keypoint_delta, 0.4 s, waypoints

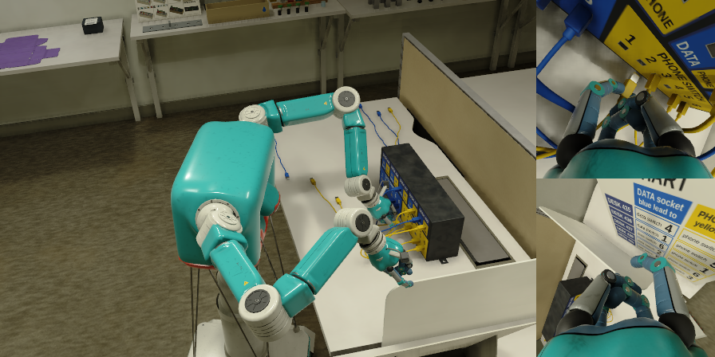R 278 990 951, 64 77 -10, -76 64 11, 0, tips 0 18 96, 19 0 123, 0 -16 69, -18 0 123. L 355 1259 1470, 60 80 4, 79 -60 7, 0, tips 0 -18 96, 11 0 121, 0 16 67, -13 0 121. Base. Camera 2014, -4 58 81, 100 7 0

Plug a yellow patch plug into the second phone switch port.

R500500500t500506489i500500500m500500507r500500500 L510501502505496503506496503t500495489i487500492m500500509r514500492 B500500500
